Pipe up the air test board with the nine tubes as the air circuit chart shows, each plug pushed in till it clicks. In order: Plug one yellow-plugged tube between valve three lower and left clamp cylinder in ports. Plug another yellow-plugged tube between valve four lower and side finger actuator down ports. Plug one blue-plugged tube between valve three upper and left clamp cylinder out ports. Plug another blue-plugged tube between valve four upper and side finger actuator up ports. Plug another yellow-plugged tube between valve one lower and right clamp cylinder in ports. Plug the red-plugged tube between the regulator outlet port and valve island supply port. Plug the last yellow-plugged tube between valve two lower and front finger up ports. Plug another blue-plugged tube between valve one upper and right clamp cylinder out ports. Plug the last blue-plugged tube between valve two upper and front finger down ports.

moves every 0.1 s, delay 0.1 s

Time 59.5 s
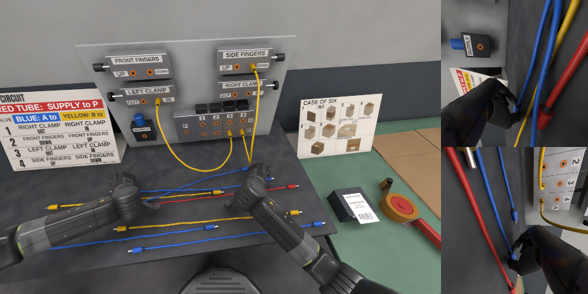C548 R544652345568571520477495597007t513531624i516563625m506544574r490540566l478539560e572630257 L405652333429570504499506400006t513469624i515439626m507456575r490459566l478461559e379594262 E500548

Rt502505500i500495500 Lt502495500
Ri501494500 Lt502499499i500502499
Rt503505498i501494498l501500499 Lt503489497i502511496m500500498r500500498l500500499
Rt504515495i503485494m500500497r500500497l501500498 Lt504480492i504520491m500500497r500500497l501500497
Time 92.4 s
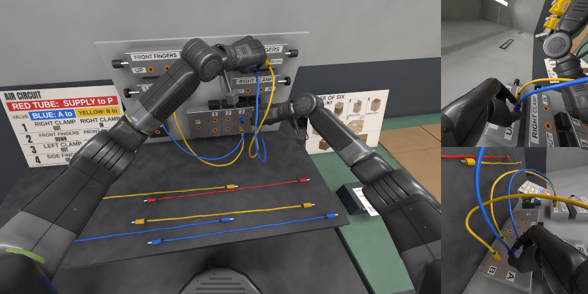C548 R536620390491574566401500486003t513534625i516559626m506545563r490543556l478541551e595591295 L526564389526565571415550485003t513467625i516443626m507455562r490457556l478458551e435578312 E500548

R497499504 L500498507
R498498505501503500500 L499498506501498500500
R499499505502501500500 L497498505
R499499504504500500500 L498499504502500500500
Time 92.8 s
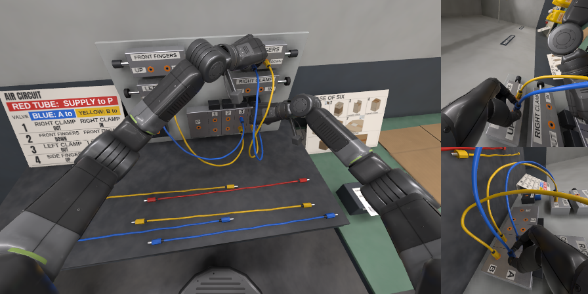C548 R535620392496574567400500494003t513534625i516559626m506545563r490543556l478541551e594591295 L526563392522564574415550482003t513467625i516443626m507455562r490457556l478458551e438578313 E500548

R499499504506499501500 L497499504502499500500
R500499504506500501500t501517495i503483494 L497499504
R500499504t501519493i504481492 L498499504t504481494i503517494m500500501
Rt501522492i504478491 Lt504479493i504519492
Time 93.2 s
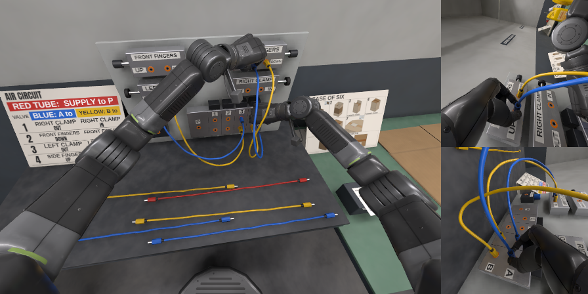C548 R535620395495570571400499493002t513535625i516559626m506545563r490543556l478541551e594592295 L526563394521562575415550482003t514467625i516443626m507455562r490457556l478458551e438578313 E500548

Rt502525490i503476489 Lt504476491i504522490
Rt504528489i502475489 Lt503473490i502525489
Rt505530487i502473487 Lt502471488i500526487
Ri502473487 Lt505470488i505527487
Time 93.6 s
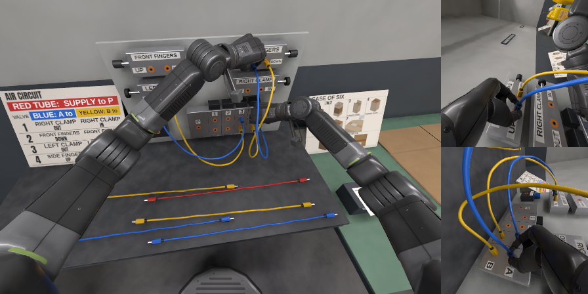C548 R536620395495569572400499494001t512535625i519557626m506546563r490543556l478541551e593592295 L526563395521562575415550482003t514467625i516443626m507455563r490457556l478458551e438578313 E500548

Rt506529488
Rt507534484i506468483 L497499501t506466484i506532483
R499498505t509542478i508461476 L496499505t507458477i508539476
R499497507t509543476i508460474 L495499508t507457476i509540474
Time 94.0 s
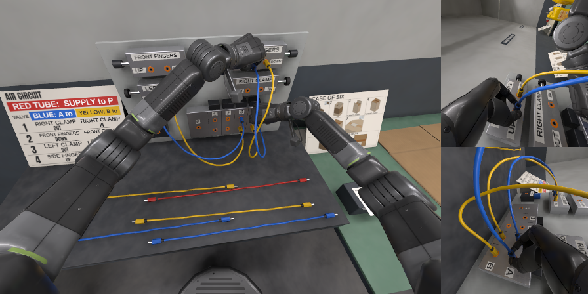C548 R536620395495570572400499494002t511535625i516558626m506546563r490543556l478541551e593592295 L526563395521562575415550482002t514467625i516443626m507455563r490457556l478458551e438578313 E500548

R499497507i508460474 L495498508t507457476i509541474
hold
hold
R499499506501500500500
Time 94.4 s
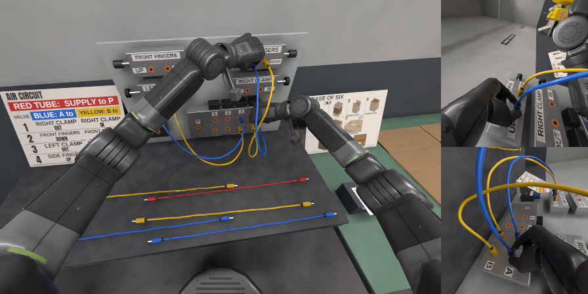C548 R536620397495570571400499494001t511536624i517558626m506546563r490543556l478541551e592592297 L525563397521563575415550482002t514465624i517443626m507455563r490457556l478458551e438577315 E500548

R499498506
R499498508 L495500508
R499498510 L495500510
R499498512 L494500512
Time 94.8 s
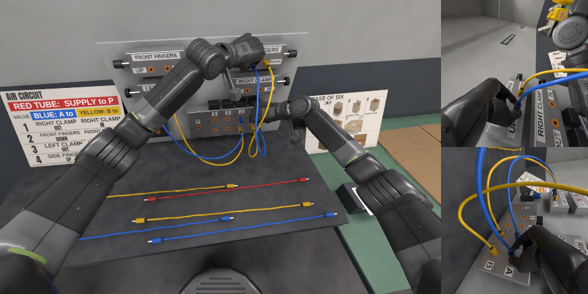C548 R536620397495570571400499493001t512536624i517558626m506546563r490543556l478541551e592592297 L525563397521563575415550482002t514465624i517443626m507455563r490457556l478458551e438577315 E500548

R499498513 L494500513
R498499514 L494501514
R499499513 L494501515
hold
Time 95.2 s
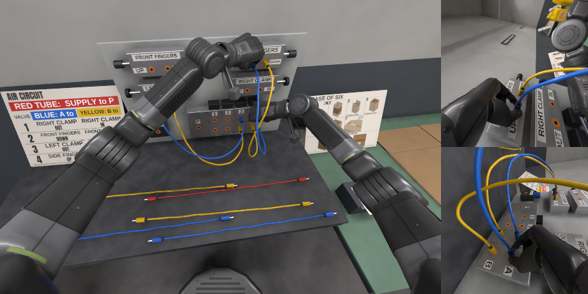C548 R535620399495570571400499493000t512537624i517558626m506546563r490543556l478541551e590591300 L525563398522563575415550483002t516466625i517443626m507455563r490457556l478458551e438576316 E500548

hold
R499498512
hold
hold
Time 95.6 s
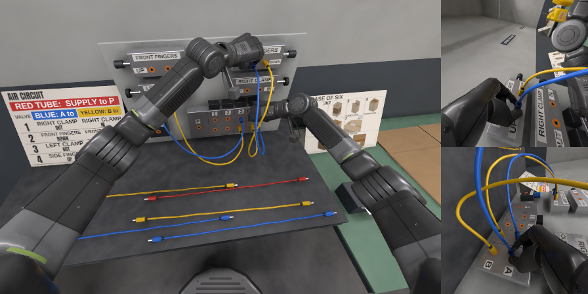C548 R535620400495570571400499493000t513537624i517559626m506546563r490543556l478541551e590591301 L525563399522563575415550483002t517466625i517444626m507455563r490457556l478458551e439576317 E500548

hold
L493501515
hold
L493501516
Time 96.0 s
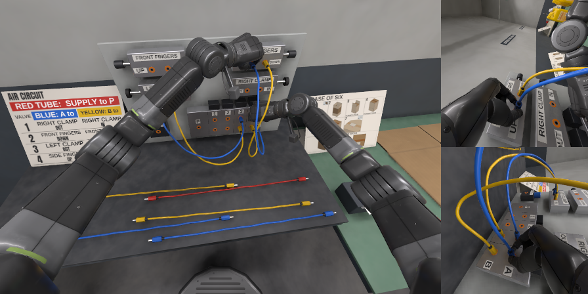C548 R535620400495570571400499493000t513537624i517559626m506546563r490543556l478541551e589591301 L525563399522563575415550483002t517466625i517444626m507455563r490457556l478458551e439576317 E500548

L493500516
L494501517
hold
L495502514
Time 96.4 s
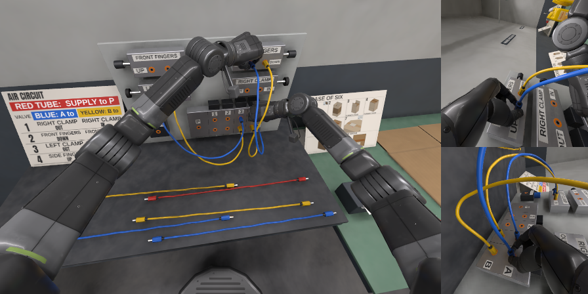C548 R535620400495570571400500493000t513537624i517559626m506546563r490543556l478541551e589591301 L525563400522563575415550483002t519467625i517444626m507455563r490457556l478458551e439575317 E500548

L494503514
hold
L494502514
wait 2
R499499504 L497500506
R499499498 L499499499
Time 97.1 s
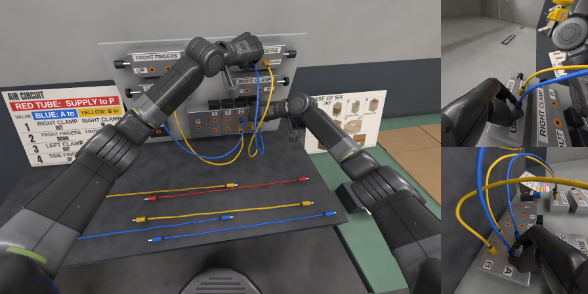C548 R535620400495570571400500493001t513537624i517559626m506546563r490543556l478541551e589591301 L525563400522562575415550483002t518467625i517444626m507455563r490457556l478458551e439575317 E500548

R499499497 L500499496
R499498496 L500498496
hold
hold
